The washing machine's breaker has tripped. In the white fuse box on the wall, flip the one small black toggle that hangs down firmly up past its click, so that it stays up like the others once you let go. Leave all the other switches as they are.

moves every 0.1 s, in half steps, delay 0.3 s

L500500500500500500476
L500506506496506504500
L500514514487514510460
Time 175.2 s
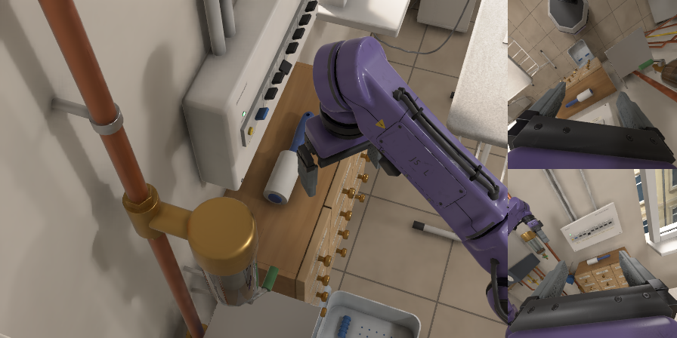C559 R636713418403507525526525593094e760753395 L518707369500600500409500459094e572694320

L502522524479524516477
L501526531475530520471
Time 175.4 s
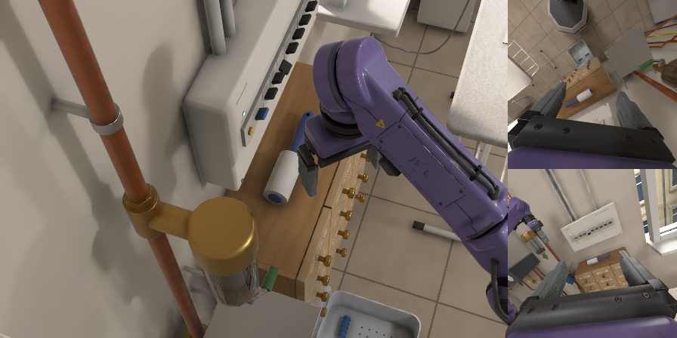C559 R636713418403507525526525593094e760753395 L518707369499600500409499459070e572694321

L501526534474532522500
L498526534472532523477
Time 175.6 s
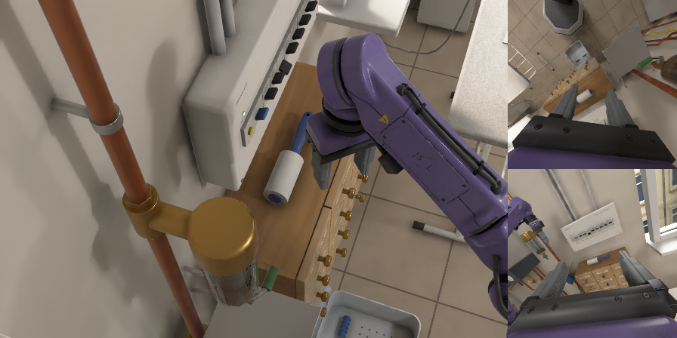C559 R636713418403507525526525593094e760753395 L518708371495600494406493466047e574695323

L498524534475532523500
L495524534475534523500
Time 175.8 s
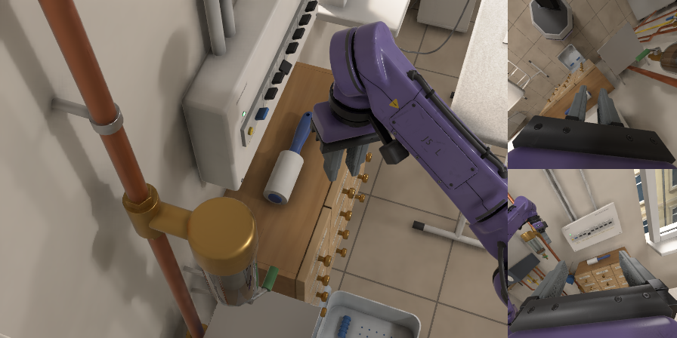C559 R636713418403507525526525593094e760753395 L518710373489599489405487473023e575695325

L495524537475534523500
L495522537474534522500
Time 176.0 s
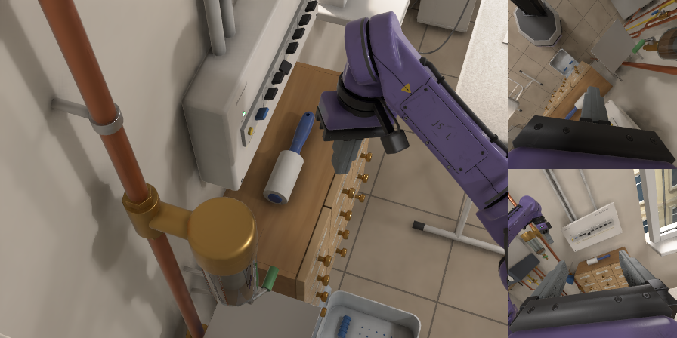C559 R636713418403507525526525593094e760753395 L518713377479596480404476487000e579696330

L495522540475534523500
L494520541476534522500
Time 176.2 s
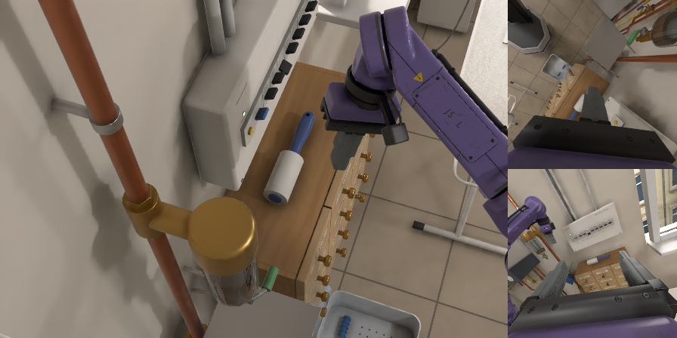C559 R636713418403507525526525593094e760753395 L518715379473593477404471496000e580696331

L494520541476534522500
L494518541476534522500
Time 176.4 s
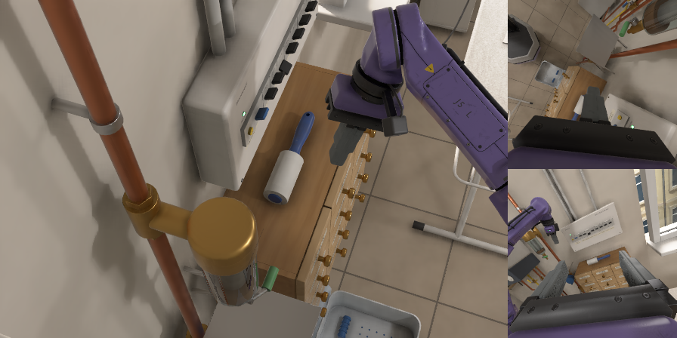C559 R636713418403507525526525593094e760753395 L517717383464589472407465509000e582697333

L492518543476536522500
L491518544476536522500
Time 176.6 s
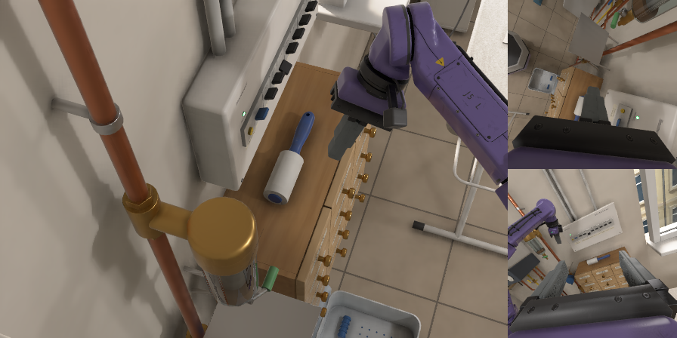C559 R636713418403507525526525593094e760753395 L517719387455584470411460521000e585698336

L491518544476536522500e513504507
L491518544476534522500e504500501
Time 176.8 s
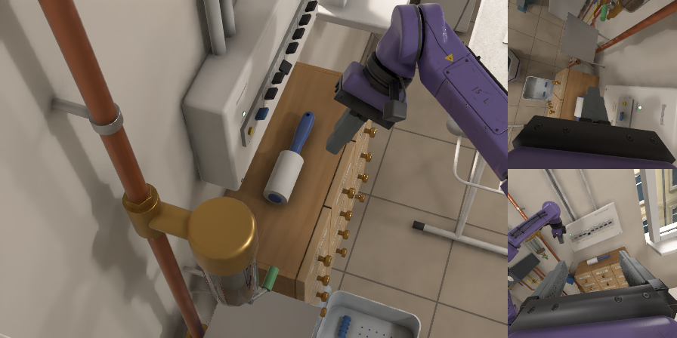C559 R636713418403507525526525593094e760753395 L516721390446579469417456534000e587699337

L493516545478536523500e496498496
L491516547479536522500e499500499
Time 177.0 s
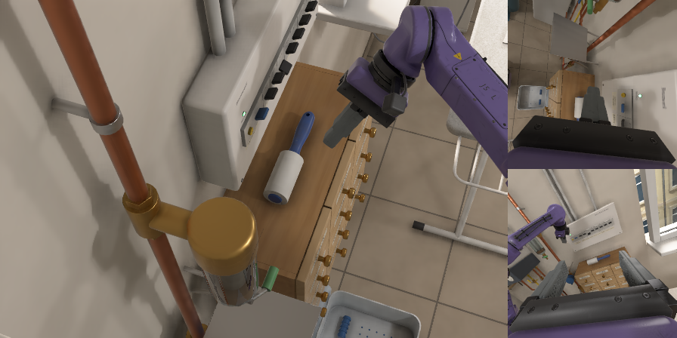C559 R636713418403507525526525593094e760753395 L515722394438573470424454546000e589700339

L491516547478536520500e496500499
L493514548478536520500e492498500
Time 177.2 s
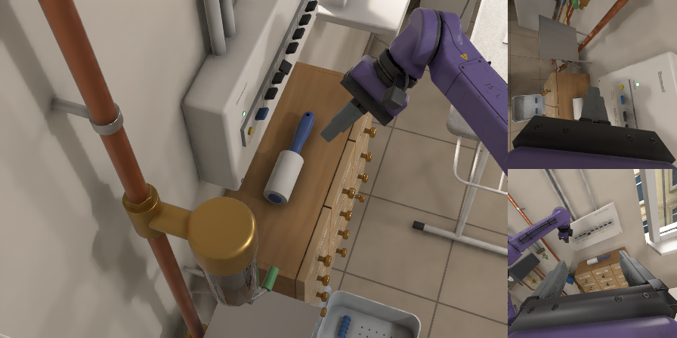C559 R636713418403507525526525593094e760753395 L514724398430566472433454557000e590700339

L494516550476536522500e494498500
L494516550476536522500
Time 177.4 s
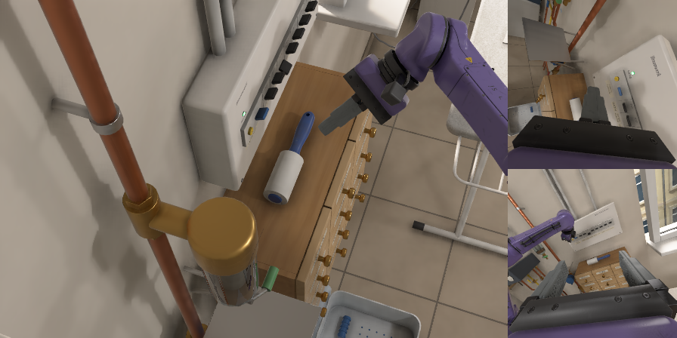C559 R636713418403507525526525593094e760753395 L514725402423559476443454567000e589700339

L493514548478536520500
L494514550478536520500
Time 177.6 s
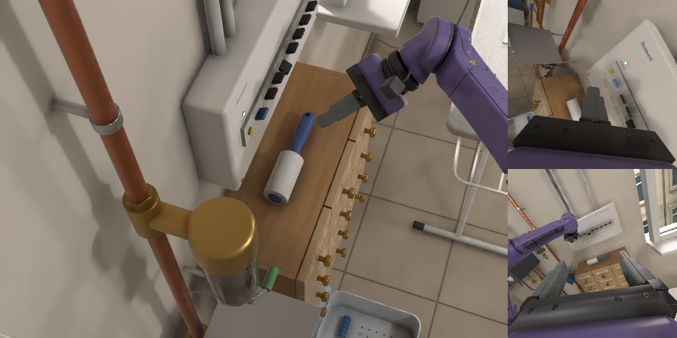C559 R636713418403507525526525593094e760753395 L513727407417553480453456577000e589700339

L497514550478538520500e486500497
L497514550478538520500e480500498
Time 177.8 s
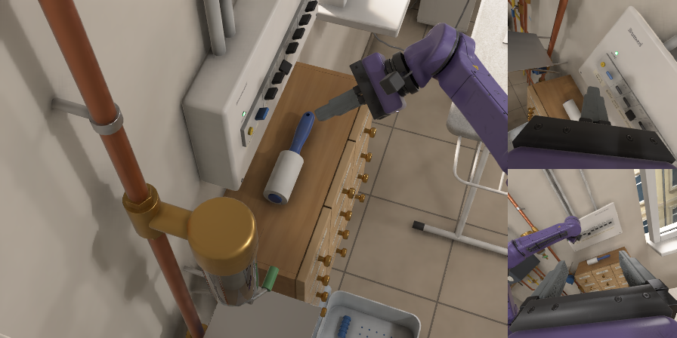C559 R636713418403507525526525593094e760753395 L512728412411544487468460586000e588700340

L497514550476536519500
L497514550476536519500
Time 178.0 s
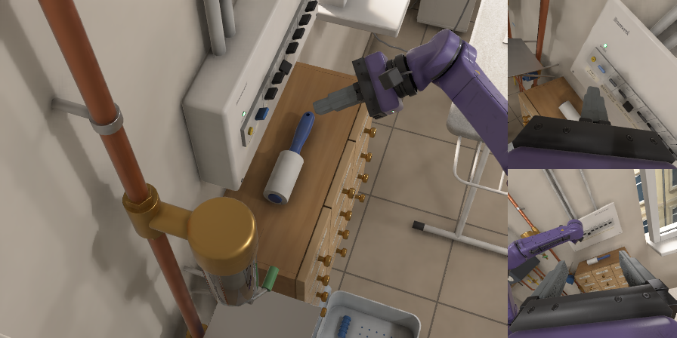C559 R636713418403507525526525593094e760753395 L512730417408538495480465592000e588701340

L498516551475536520500
L501516551478538520500
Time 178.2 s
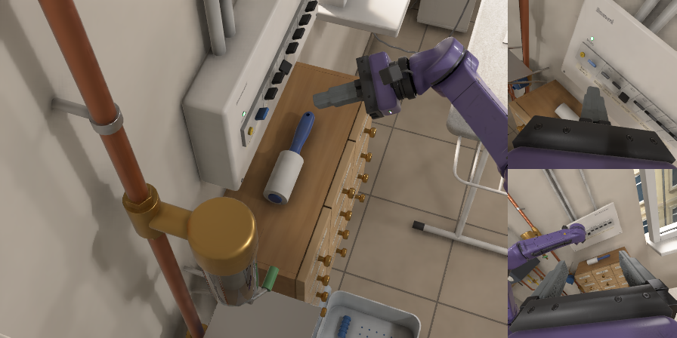C559 R636713418403507525526525593094e760753395 L512731420406534501490469595000e587701340

L501516548476536519500
L501514545478536517500
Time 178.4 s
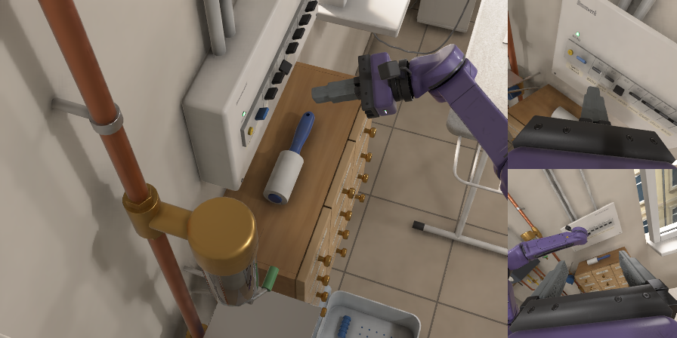C559 R636713418403507525526525593094e760753395 L511732426404527511505478598000e586701341

L501514540479532516500
L502512532485526513500
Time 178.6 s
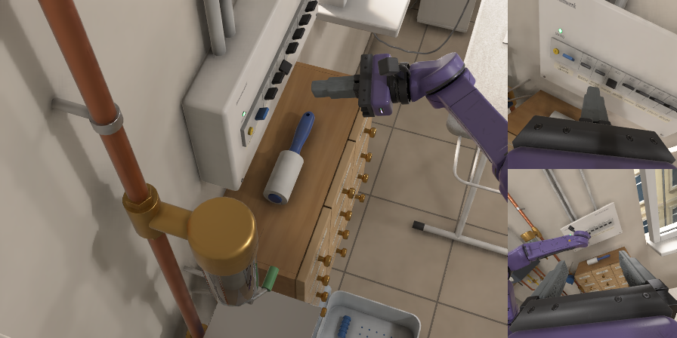C559 R636713418403507525526525593094e760753395 L511733429404524518514484598000e586701341

L502508521489518509500
hold
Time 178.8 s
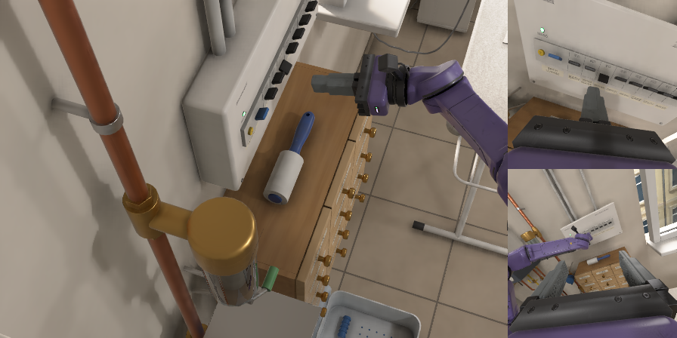C559 R636713418403507525526525593094e760753395 L511735434406520528528494596000e585701341

L500500503
hold
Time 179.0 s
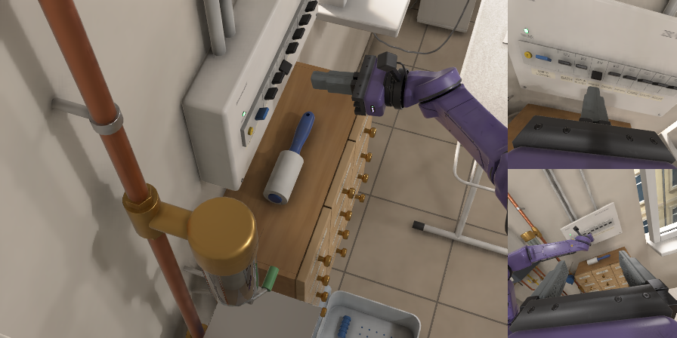C559 R636713418403507525526525593094e760753395 L511736436407518532533498595000e585702341

hold
L480516506
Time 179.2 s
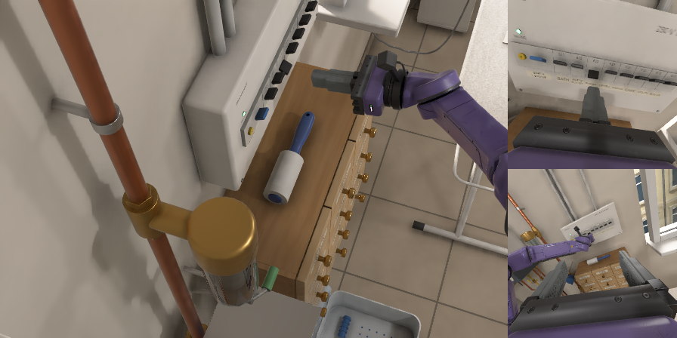C559 R636713418403507525526525593094e760753395 L512736437408518535535500594000e585702341

L462528514e474518522
L448528520e464522526
L448514520e465520522
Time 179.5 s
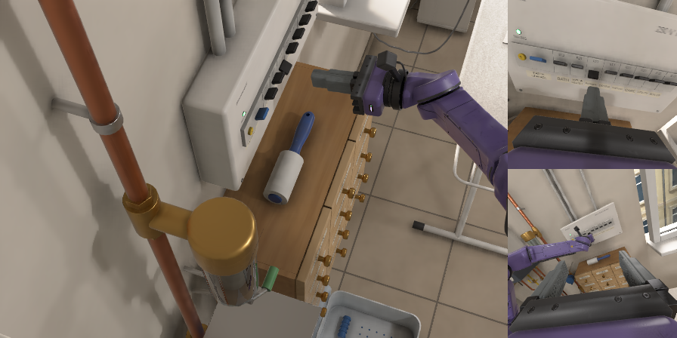C559 R636713418403507525526525593094e760753395 L511736437408517535535500594000e585702341

L458502515e472514515
L472496509
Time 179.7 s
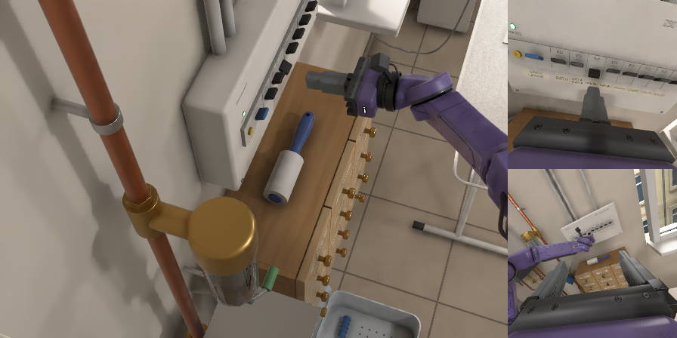C559 R636713418403507525526525593094e760753395 L507739439408518534535500594000e581704344

L485492505
L493488502
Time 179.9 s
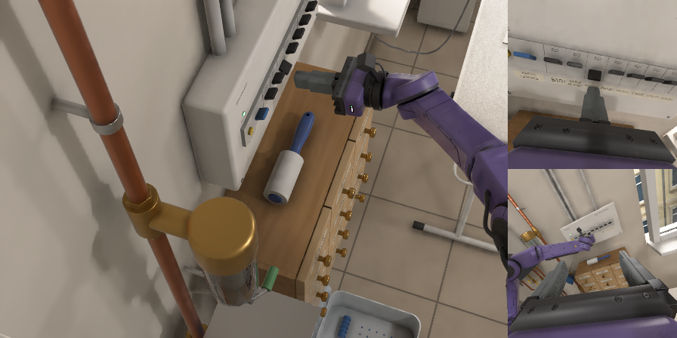C559 R636713418403507525526525593094e760753395 L503740440408518534535500594000e580705345

L499486501
L503484500
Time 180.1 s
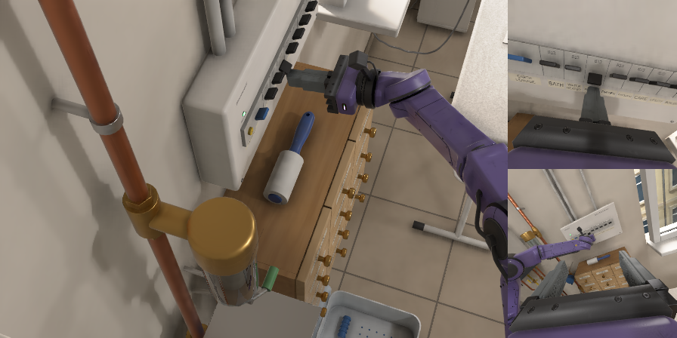C559 R636713418403507525526525593094e760753395 L500739441408518534535500594000e577706346

L503478500
L501476499
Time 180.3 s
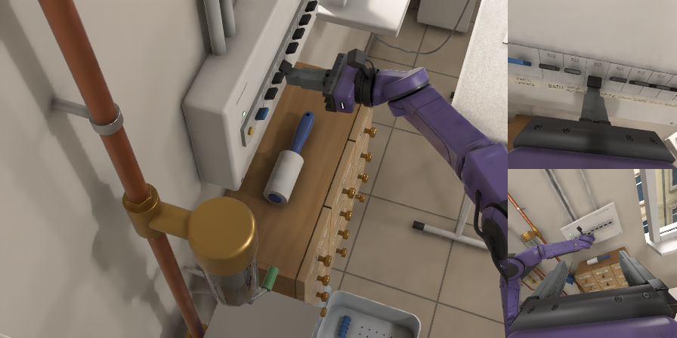C559 R636713418403507525526525593094e760753395 L500739441408518534535500594000e577706346

L500480500
L500486500
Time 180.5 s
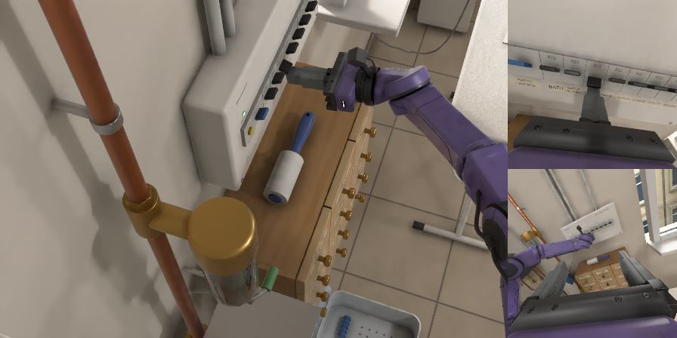C559 R636713418403507525526525593094e760753395 L501738441408518534535500594000e577706346

L500492500
hold
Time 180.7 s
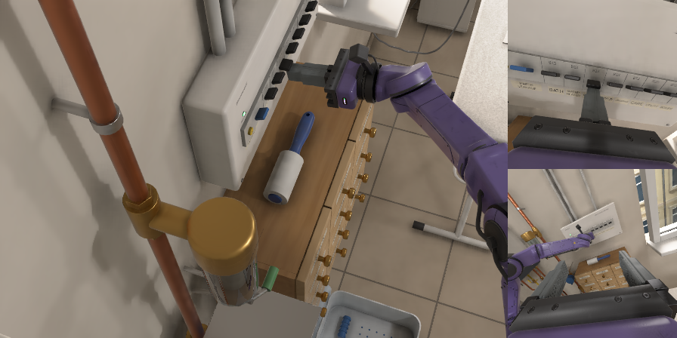C559 R636713418403507525526525593094e760753395 L501735441408518535535500594000e577705345

hold
L513498495
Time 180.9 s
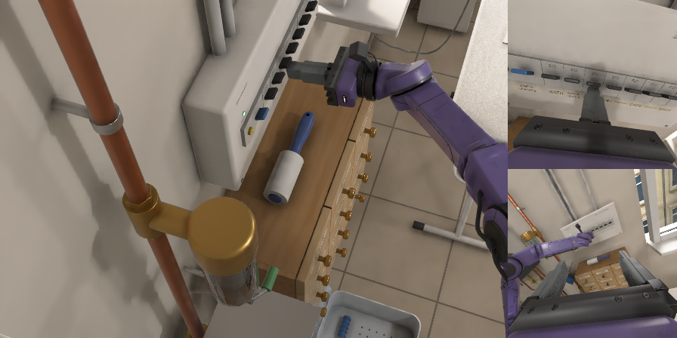C559 R636713418403507525526525593094e760753395 L501734441408518535535500594000e577705345

L527498490501500501538
L553500479
L574498471500500500540
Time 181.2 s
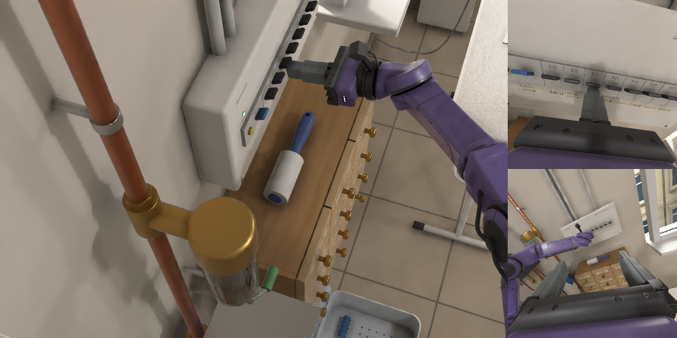C559 R636713418403507525526525593094e760753395 L501734441408518535535500594000e577705345

L591496465500500500540e553472465
L597494463499498499540e542472459
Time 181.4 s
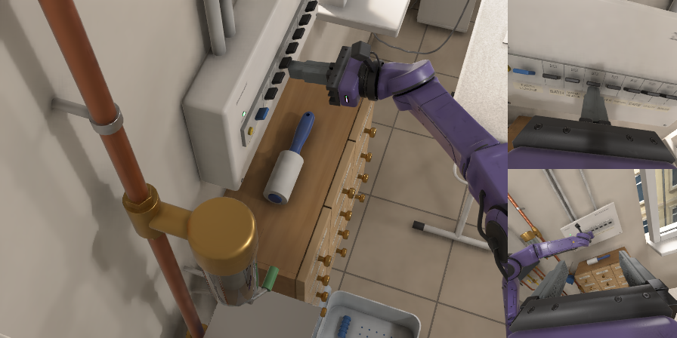C559 R636713418403507525526525593094e760753395 L502734441408518535535500594006e578704344

L590496464500498500518e525476460
L574498471e509482467
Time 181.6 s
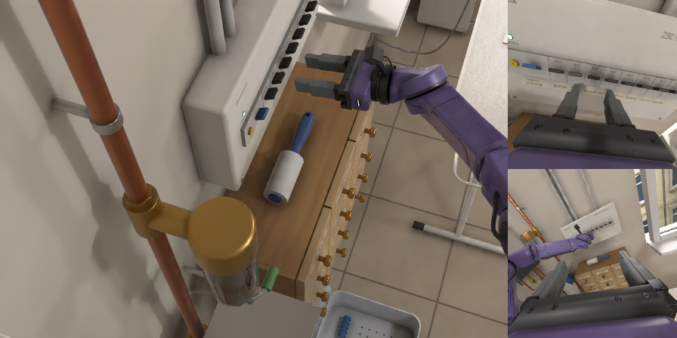C559 R636713418403507525526525593094e760753395 L508734438408517535535500594046e583702342

L543500483e501490479
L520500494
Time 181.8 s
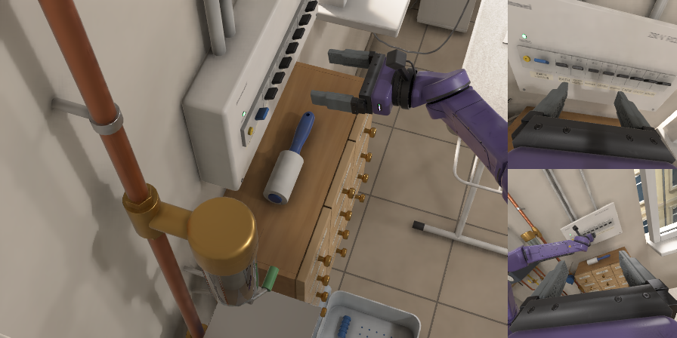C559 R636713418403507525526525593094e760753395 L517734435408517535535500594086e587699338

hold
hold
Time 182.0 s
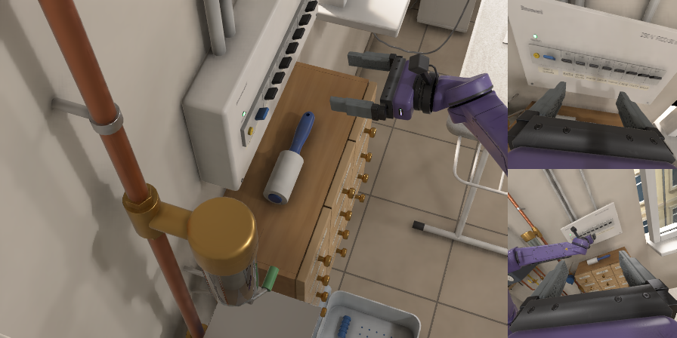C559 R636713418403507525526525593094e760753395 L524733432408517535535500594094e588698335

hold
hold
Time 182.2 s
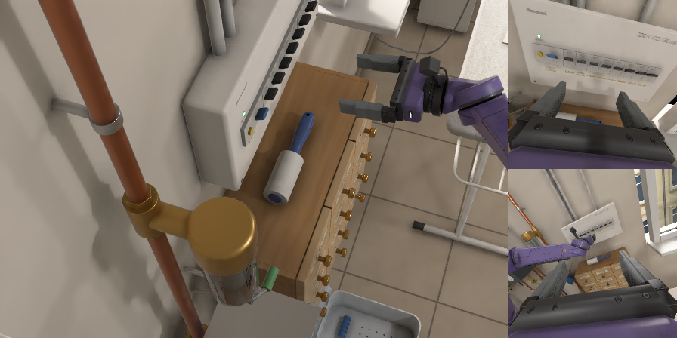C559 R636713418403507525526525593094e760753395 L527733431408517534535500594094e588697334

hold
hold
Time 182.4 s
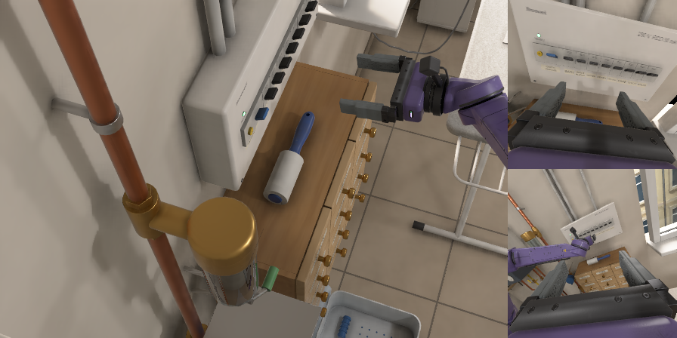C559 R636713418403507525526525593094e760753395 L527733432408517534535500594094e588697334

hold
hold
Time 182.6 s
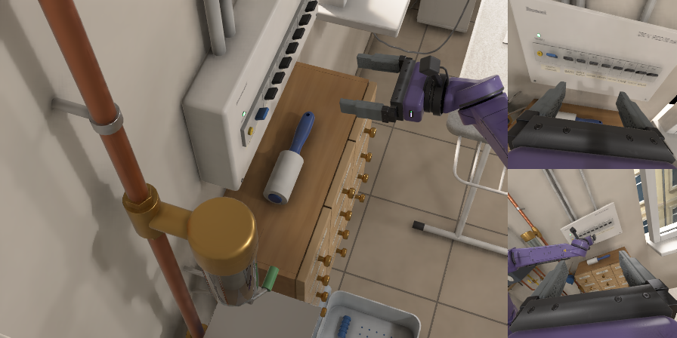C559 R636713418403507525526525593094e760753395 L527733432408517534535500594094e588697334

hold
hold
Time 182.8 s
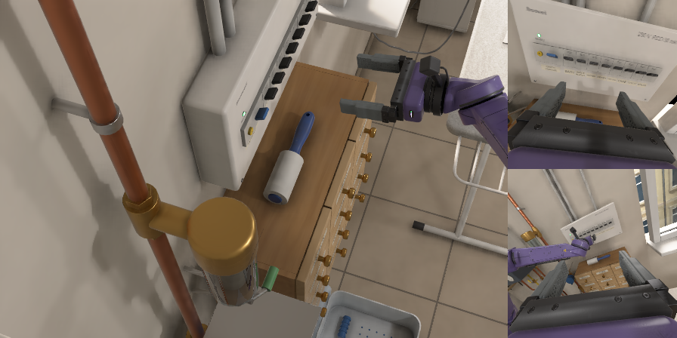C559 R636713418403507525526525593094e760753395 L527733432408517534535500594094e588697334

hold
hold
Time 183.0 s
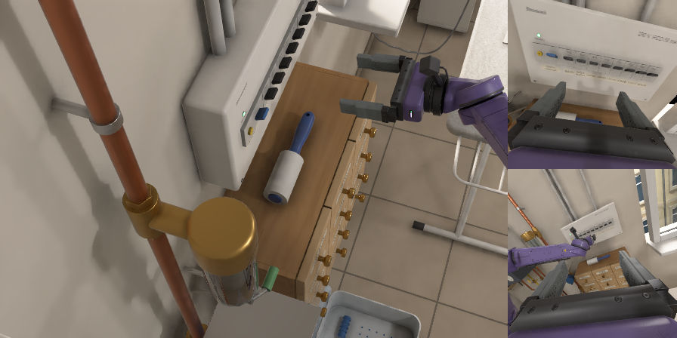C559 R636713418403507525526525593094e760753395 L527733432408517534535500594094e588697334

done
